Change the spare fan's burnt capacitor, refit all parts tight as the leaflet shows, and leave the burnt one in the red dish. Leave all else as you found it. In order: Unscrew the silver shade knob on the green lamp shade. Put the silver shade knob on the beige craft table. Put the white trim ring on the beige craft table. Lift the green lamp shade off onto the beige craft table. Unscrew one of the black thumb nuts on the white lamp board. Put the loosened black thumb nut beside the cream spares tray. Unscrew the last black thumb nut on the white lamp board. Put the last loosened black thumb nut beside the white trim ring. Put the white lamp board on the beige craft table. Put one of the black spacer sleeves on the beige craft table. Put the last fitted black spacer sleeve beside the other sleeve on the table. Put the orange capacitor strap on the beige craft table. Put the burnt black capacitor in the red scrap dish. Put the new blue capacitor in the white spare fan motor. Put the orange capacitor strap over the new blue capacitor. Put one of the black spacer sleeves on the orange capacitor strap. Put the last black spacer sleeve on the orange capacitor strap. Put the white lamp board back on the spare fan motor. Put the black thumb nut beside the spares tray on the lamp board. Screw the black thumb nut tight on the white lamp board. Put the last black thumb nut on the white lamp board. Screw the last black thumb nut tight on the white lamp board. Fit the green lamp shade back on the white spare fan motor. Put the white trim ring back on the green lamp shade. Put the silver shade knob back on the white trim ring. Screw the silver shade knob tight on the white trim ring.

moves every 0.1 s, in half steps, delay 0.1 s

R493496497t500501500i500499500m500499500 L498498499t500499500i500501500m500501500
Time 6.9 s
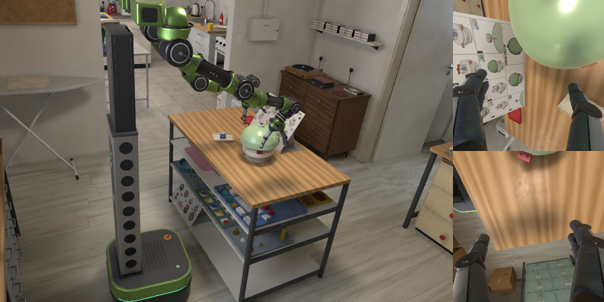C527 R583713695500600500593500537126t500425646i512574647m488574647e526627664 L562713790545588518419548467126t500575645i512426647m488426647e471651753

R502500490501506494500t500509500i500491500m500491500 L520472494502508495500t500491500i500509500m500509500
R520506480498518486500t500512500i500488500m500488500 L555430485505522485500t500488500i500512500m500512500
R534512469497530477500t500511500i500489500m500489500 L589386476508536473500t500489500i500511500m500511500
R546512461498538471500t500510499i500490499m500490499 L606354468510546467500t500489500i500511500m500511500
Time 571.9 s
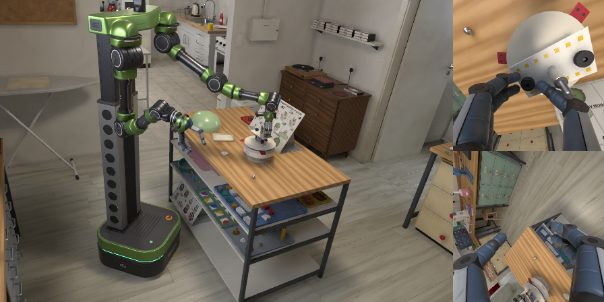C527 R480688623555578471425562522072t500455645i512544647m488544647e383702692 L579721749500600493496507600026t500522645i512479646m488479646e498654764

Lt500495500m500504500
L498498501500502500500i500505500m500504500
Lt500496500i500504500m500504500
L498498501500504500500t500497499i500502500m500501500
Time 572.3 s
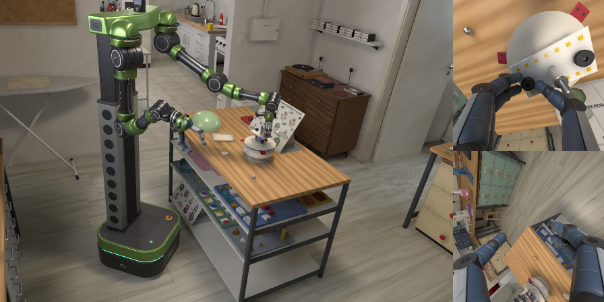C527 R480688623555578471425562522072t500455645i512544647m488544647e383702692 L579721749500600493496507600018t500519646i512483646m488483646e498654764

L496498501500504500500t500490496i500506498m500506498
L496498501500512500500t500483492i500511495m500511495
L498498499498550501500
L499498498498594501500t500484493i500511495m500511496
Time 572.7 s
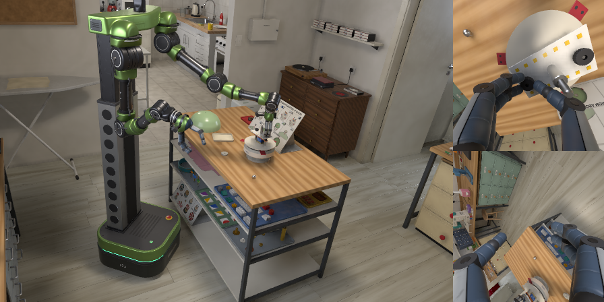C527 R480688623555578471425562522072t500455645i512544647m488544647e383702692 L579722749499600493500507600014t500516644i512486646m488485645e498654764

L499496498498630499500t500482492i500513495m500513495
L499496498499646498500t500480490i500514494
L498496499501652498500m500514494
L497496497501654498500
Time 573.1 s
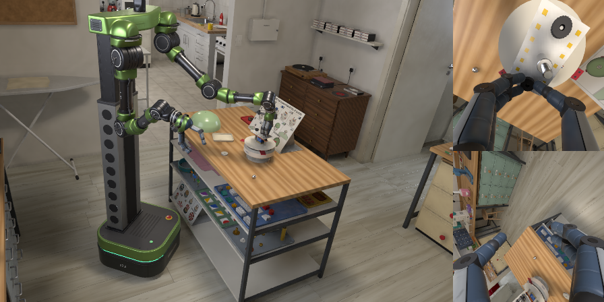C527 R480687623555578471425562522072t500455645i512544647m488544647e383702692 L579722749494600494561509579013t500516644i512486645m488485645e491666767

L497496497499656498500
L497496497499648496500t500479490
L498496499499608496500
L498496499498564494500t500478490i500514494m500515494
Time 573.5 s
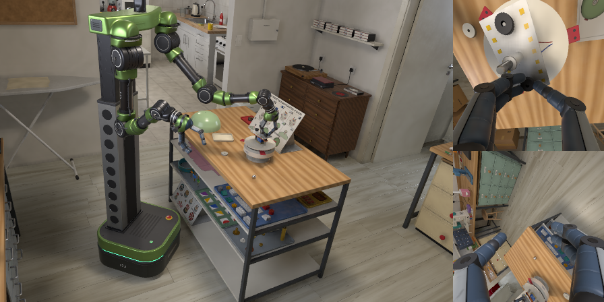C527 R480688623555578471425562522072t500455645i512544647m488544647e383702692 L579722748491600500599509509012t500516644i512487645m488485645e485675772

hold
hold
hold
hold
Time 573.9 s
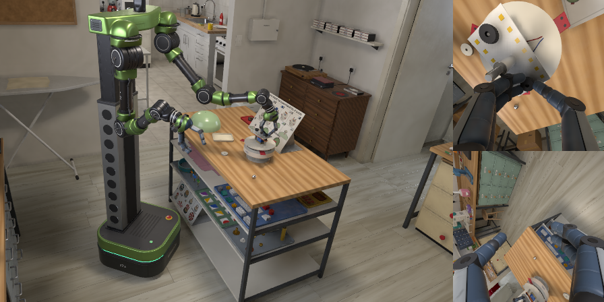C527 R480688623555578471425562522072t500455645i512544647m488544647e383702692 L579722748493600501599507490012t500515644i512487645m488485645e483677774

L496496499500498500500t500484493i500510496m500512495
L496496501500488500500t500495498i500504499m500504499
L496496501501450502500t500501500i500499500m500499500
L494496502501406502500t500502500i500498500m500498500
L496498501500370500500t500502500i500497500m500497500
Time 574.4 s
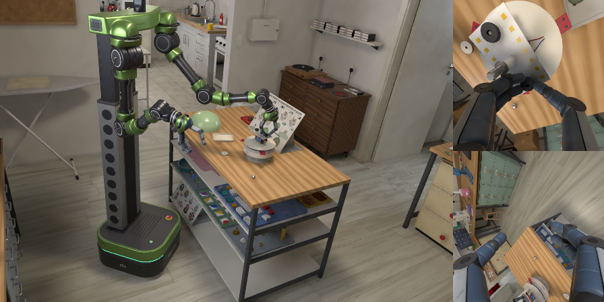C527 R480688623555578471425562522072t500455645i512544647m488544647e383702692 L579722748493600500600507498015t500517644i512486646m488484646e483677774

L497498503501352498500
L499498502501346498500i500498500
L499496504501344498500
L497496505502344499500t500499499
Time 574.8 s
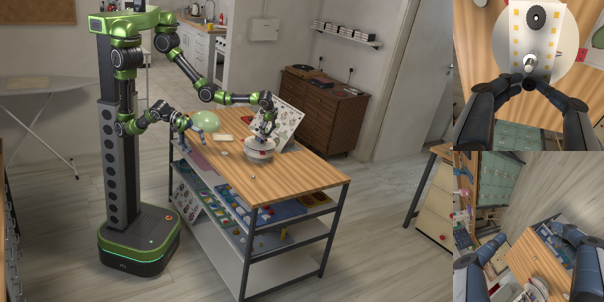C527 R480688623555578471425562522072t500455645i512544647m488544647e383702692 L579722748494600495576508565021t500520645i512483646m488482646e487671769

L497496505504352499500
L497494505504392499500
L495494505504438499500
hold
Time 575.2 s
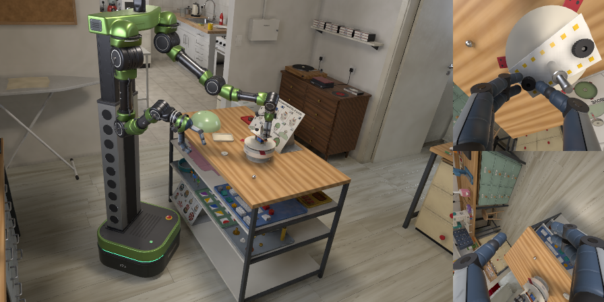C527 R480688623555578471425562522072t500455645i512544647m488544647e383702692 L579722748500600492507508599020t500520644i512483645m488481646e497657765

Li500498500m500499500
Lt500500501
Lt500501501i500498500
L498498501t500500502i500502501m500502501
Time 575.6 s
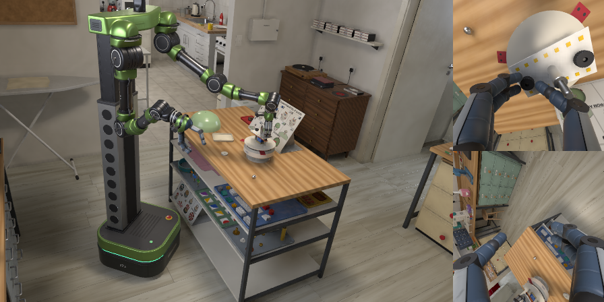C527 R480688623555578471425562522072t500455645i512544647m488544647e383702692 L579721749501600493496507600021t500520644i512482645m488481646e498655764

Lt500498501m500503501
L498498501500502500500t500496501i500503501
L498498501500504500500t500499500i500500501m500501500
Lt500492497i500506498m500506498
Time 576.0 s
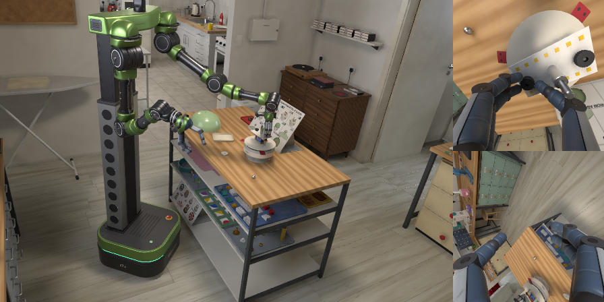C527 R480688623555578471425562522072t500455645i512544647m488544647e383702692 L579721749500600493496507600018t500518646i512483647m488483647e498654764

L496498501500504500500t500484493i500512495m500512495
L496498501500512500500t500483492i500513495m500513495
L498498501500550500500t500484493
L499498498498594501500i500512496m500512496
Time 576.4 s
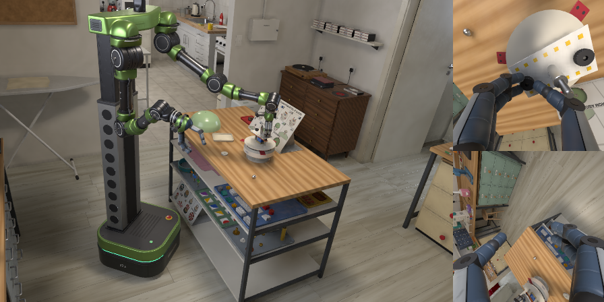C527 R480688623555578471425562522072t500455645i512544647m488544647e383702692 L579722749500600493499507600013t500516644i512485646m488485646e498655764

L499498498500628500500t500483493i500514495m500513495
L498498499500646500500t500482492m500514495
L498496499501652498500
L498498499499654498500m500513495
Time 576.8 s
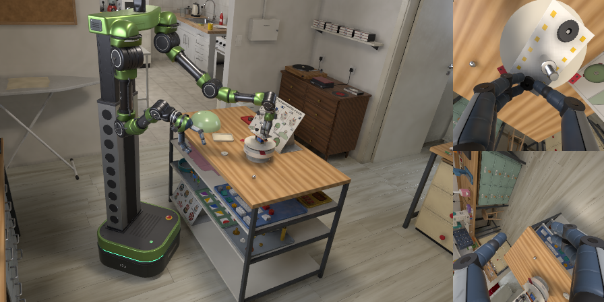C527 R480687623555578471425562522072t500455645i512544647m488544647e383702692 L579722748495600493553508584013t500516644i512486646m488486646e491666767

L498498499499656498500t500483493i500512495
L496496499499648496500
L496496499499608496500t500484493m500511495
L496496501499562496500i500511496m500511496
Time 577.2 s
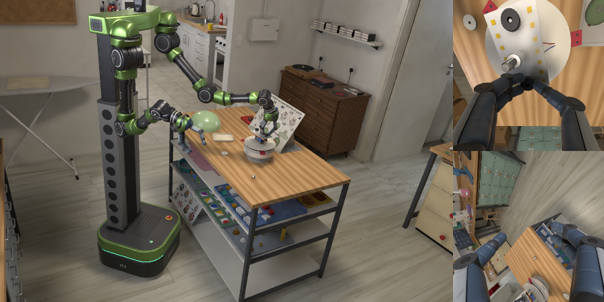C527 R480688623555578471425562522072t500455645i512544647m488544647e383702692 L579722748491600499598509518013t500516644i512486646m488486646e485675772

hold
L496498501499510498500
hold
Lt500485494i500511496
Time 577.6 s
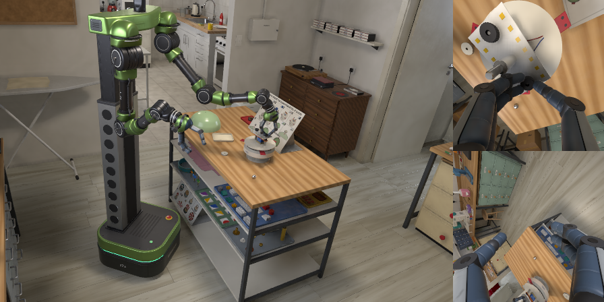C527 R480688623555578471425562522072t500455645i512544647m488544647e383702692 L579722748493600501599507491013t500516644i512486646m488486646e483677774

hold
Lt500489496i500508497m500508497
L496498501500498500500t500496499i500503499m500503499
L496498501500488500500t500501500i500499500m500499500
L497498503501450502500t500502500i500498500m500498500
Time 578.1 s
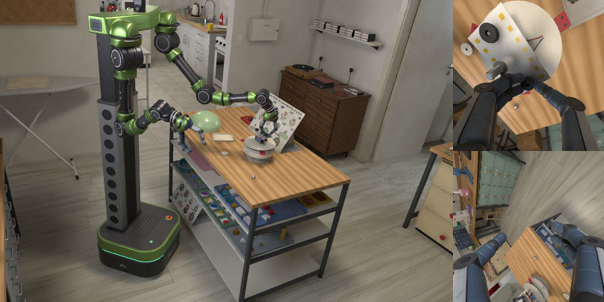C527 R480688623555578471425562522072t500455645i512544647m488544647e383702692 L579722748493600501599507491014t500517645i512485646m488485646e483677774

L497498503499406502500t500503500i500496500m500497500
L497500503500370500500i500496500m500496500
L499498502501354498500t500502499m500497500
L499498502501348498500
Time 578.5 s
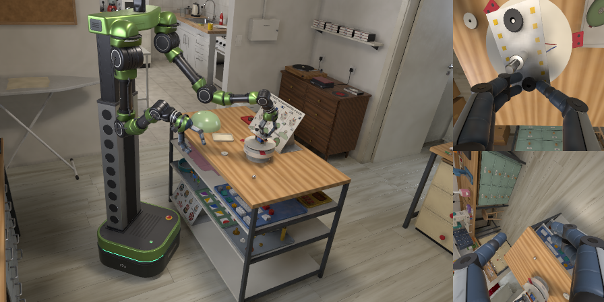C527 R480688623555578471425562522072t500455645i512544647m488544647e383702692 L579722748492600497592509539022t500521645i512482646m488482646e485675772

L499496504501344498500
L499496504502344499500
L499494504504352499500t500500501i500498500m500498500
L497494505504392499500
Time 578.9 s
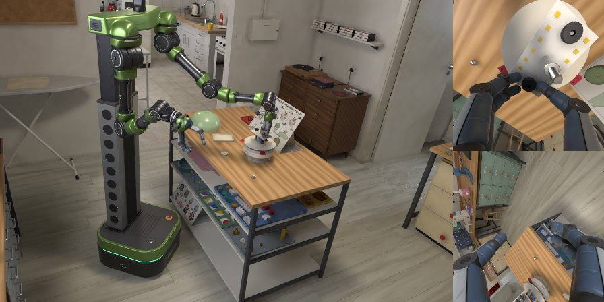C527 R480688623555578471425562522072t500455645i512544647m488544647e383702692 L579722748497600492532509594024t500522644i512481646m488481646e492665767

L495494505504438499500t500501501
hold
hold
hold
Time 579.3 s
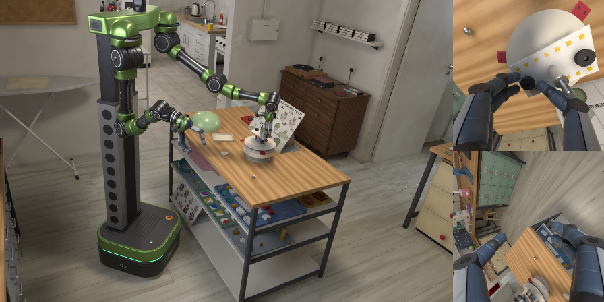C527 R480688623555578471425562522072t500455645i512544647m488544647e383702692 L579722749501600493496507600026t500522645i512479646m488479646e498655764

hold
L498498501t500496500i500503500m500503500
L498498501500502500500i500504500m500504500
Lt500495500i500504500
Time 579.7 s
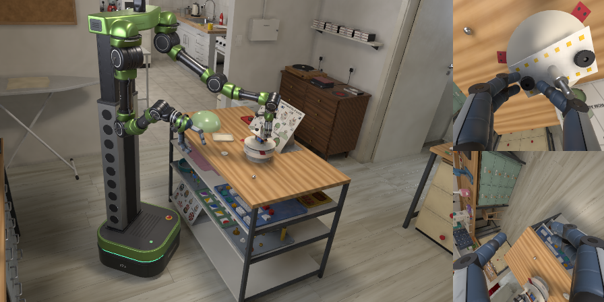C527 R480688623555578471425562522072t500455645i512544647m488544647e383702692 L579722749500600493496507600023t500521645i512480646m488480646e498654764

L496498501500504500500t500496500i500504500m500504500
L496498501500504500500t500497499i500502500m500501500
L498498501500512500500t500489495i500508497m500507497
L498498501500550500500t500481490i500514494m500514494
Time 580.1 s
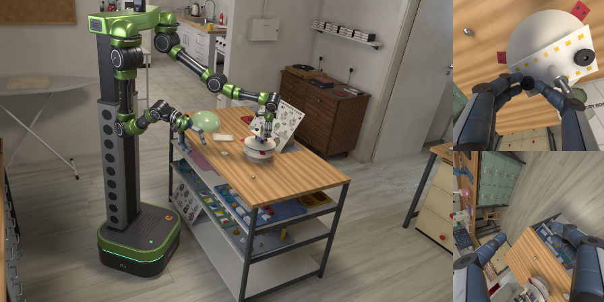C527 R480688623555578471425562522072t500455645i512544647m488544647e383702692 L579722749500600493498507600017t500517645i512483646m488483646e498654764

L500498500500594500500t500479490i500516493m500515494
L499496498500628500500i500516493m500515494
L499496498500646500500t500479490i500517493m500516494
L498496499499652498500t500478489i500517493
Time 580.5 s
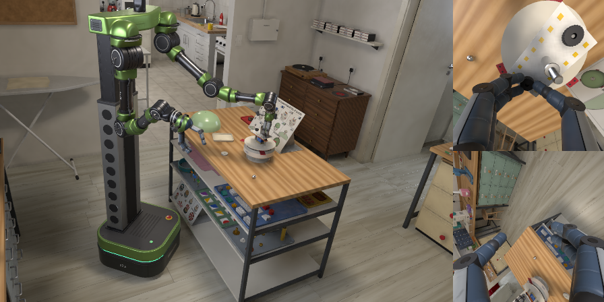C527 R480688623555578471425562522072t500455645i512544647m488544647e383702692 L580722749496600493544508589012t500515644i512485645m488486645e493663766

L498496499499654498500
L498496499499656496500
L498496499499648496500t500479490i500516494m500515494
L498496499499608496500
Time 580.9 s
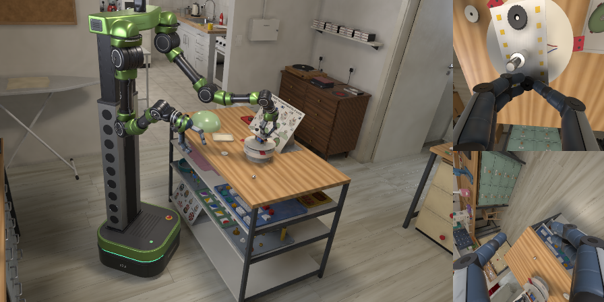C527 R480688623555578471425562522072t500455645i512544647m488544647e383702692 L580722748491600498596509528012t500515644i512486645m488486645e486673771

L496496501499564496500
Lt500480491i500515494m500514494
L496496501499510498500t500481491m500513494
Li500514494
